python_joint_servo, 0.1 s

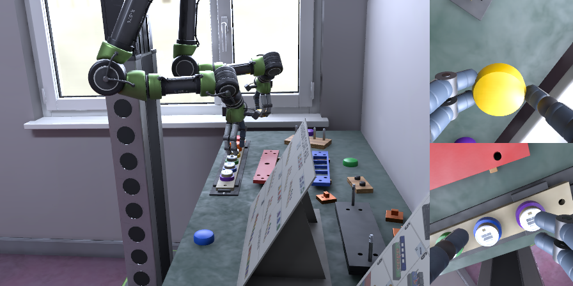R joints -16 -35 124 35 -69 116, 252 -109 116, 0 0 -100, -29 -96 0, 64, tips 0 -41 146, 12 40 146, -12 40 147. L joints 13 -15 110 -49 -106 -84, 306 373 123, -9 13 -99, -47 87 15, 44, tips 0 30 145, 12 -31 147, -12 -31 147. Torso joints 708. Base. Camera 402 -1485 557, -15 94 -29, 99 15 -5
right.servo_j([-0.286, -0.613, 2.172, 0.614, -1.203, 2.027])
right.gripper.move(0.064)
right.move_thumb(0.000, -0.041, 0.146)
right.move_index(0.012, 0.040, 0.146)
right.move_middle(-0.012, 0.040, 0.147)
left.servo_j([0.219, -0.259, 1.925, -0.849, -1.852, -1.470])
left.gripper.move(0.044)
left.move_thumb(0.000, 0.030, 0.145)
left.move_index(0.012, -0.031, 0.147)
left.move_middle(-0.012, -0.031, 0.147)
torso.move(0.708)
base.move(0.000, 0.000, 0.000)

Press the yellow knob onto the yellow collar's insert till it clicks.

right.servo_j([-0.287, -0.613, 2.172, 0.614, -1.202, 2.028])
right.move_index(0.012, 0.040, 0.147)
left.servo_j([-0.157, -0.439, 2.063, -0.904, -1.810, -1.548])
left.gripper.move(0.029)
left.move_thumb(0.000, 0.016, 0.142)
left.move_index(0.012, -0.020, 0.144)
left.move_middle(-0.012, -0.019, 0.144)
